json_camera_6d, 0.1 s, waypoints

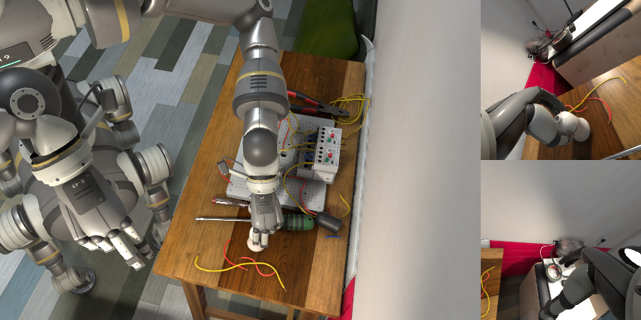R -145 90 541, 10 50 86, 54 70 -47, 77, tips 13 -6 104, 20 81 105, 5 85 105, -8 34 56, -18 33 50. L 38 157 899, 0 59 81, -11 -80 58, 28, tips 12 -16 105, 20 -57 105, 5 -57 105, -8 -36 47, -18 -35 43. Camera 1445, 0 -59 -81
{"right": {"position": [-0.145, 0.090, 0.541], "rotation": [0.839, -0.509, 0.195, 0.535, 0.702, -0.470], "gripper": 0.077, "thumb": [0.013, -0.006, 0.104], "index": [0.020, 0.081, 0.105], "middle": [0.005, 0.085, 0.105], "ring": [-0.008, 0.034, 0.056], "little": [-0.018, 0.033, 0.050]}, "left": {"position": [0.038, 0.157, 0.899], "rotation": [-0.994, 0.091, -0.064, -0.111, -0.804, 0.584], "gripper": 0.028, "thumb": [0.012, -0.016, 0.105], "index": [0.020, -0.057, 0.105], "middle": [0.005, -0.057, 0.105], "ring": [-0.008, -0.036, 0.047], "little": [-0.018, -0.035, 0.043]}}

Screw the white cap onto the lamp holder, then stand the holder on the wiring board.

{"right": {"position": [-0.145, 0.114, 0.573], "rotation": [0.770, -0.638, 0.001, 0.582, 0.702, -0.411], "gripper": 0.071, "thumb": [0.013, -0.001, 0.104], "index": [0.020, 0.080, 0.105], "middle": [0.005, 0.080, 0.105], "ring": [-0.008, 0.034, 0.055], "little": [-0.017, 0.032, 0.051]}, "left": {"position": [0.033, 0.153, 0.884], "rotation": [-0.977, 0.175, -0.125, -0.215, -0.790, 0.574], "gripper": 0.013, "thumb": [0.014, -0.029, 0.103], "index": [0.020, -0.053, 0.104], "middle": [0.004, -0.049, 0.102], "ring": [-0.008, -0.035, 0.047], "little": [-0.018, -0.034, 0.044]}}
